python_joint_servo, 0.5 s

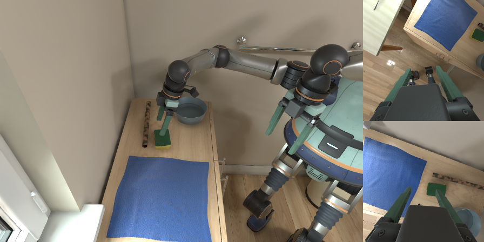R joints 100 65 -87 80 -101 94 -135, 511 -471 172, 20 -17 -97, -52 -85 4, 66. L joints 143 -10 -118 63 -30 83 -130, 411 -94 316, 11 -7 -99, -16 -99 6, 66. Torso joints 279. Camera 918 34 768, -53 -52 -66, -72 69 3
right.servo_j([1.737, 1.126, -1.511, 1.399, -1.756, 1.639, -2.349])
right.gripper.move(0.066)
left.servo_j([2.496, -0.181, -2.066, 1.101, -0.532, 1.440, -2.274])
left.gripper.move(0.066)
torso.move(0.279)

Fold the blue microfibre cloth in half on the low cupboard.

right.servo_j([1.676, 1.066, -1.530, 1.266, -1.807, 1.530, -2.322])
right.gripper.move(0.053)
left.servo_j([2.444, -0.237, -2.073, 1.342, -0.696, 0.949, -2.321])
left.gripper.move(0.053)
